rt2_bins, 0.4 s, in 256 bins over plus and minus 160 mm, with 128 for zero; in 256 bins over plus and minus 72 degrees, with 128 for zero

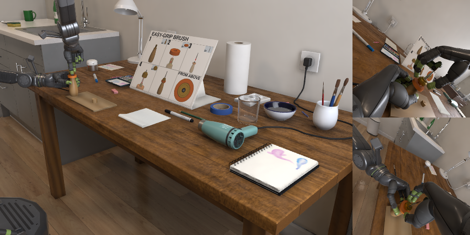R 469 -49 122, 0 -2 -100, 51 86 -2, 34, tips 14 22 124, 24 71 125, 7 72 125, -10 40 66, -21 39 60. L 470 -49 75, 17 -98 -9, -98 -17 -6, 20, tips 15 -25 124, 19 -59 126, 3 -62 125, -12 -65 121, -28 -61 109. Base. Camera -193 -1395 476, 64 67 -37, 72 -69 0

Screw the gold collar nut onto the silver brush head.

0 129 127 129 128 128 141 166 128 128 128 128 128 128 128 128 128 128 128 128 128 128 128 128 127 128 128 128 128 240 128 128 128 128 128 127 128 128 128 128 128 128 128 128 128 128 128 128
